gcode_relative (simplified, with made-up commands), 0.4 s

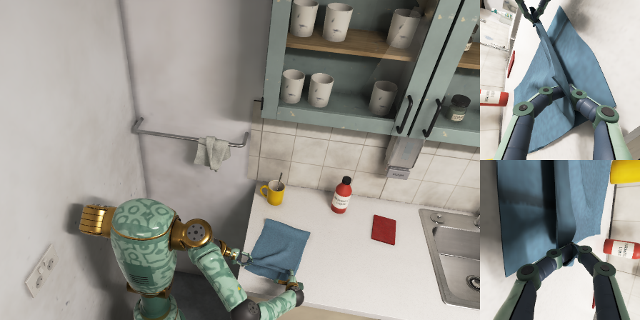R 161 -496 32, 85 8 -52, 52 -2 85, 0, tips 0 7 93, 0 9 98. L 192 -342 31, 4 -92 -38, -39 33 -86, 0, tips 0 7 97, 0 1 95. Camera -732 -383 1307, 77 9 -64, 16 -99 5

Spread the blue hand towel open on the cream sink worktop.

T1 G91 G1 X-2.9 Y0.6 Z-2.2 A-0.2 B-0.1 C-0.1 S0.5
T2 G91 G1 X-3.0 Y0.8 Z-2.6 A0.9 B-0.5 C0.1 S0.2
T2 M100 (index) 0.0 -0.3 -1.2
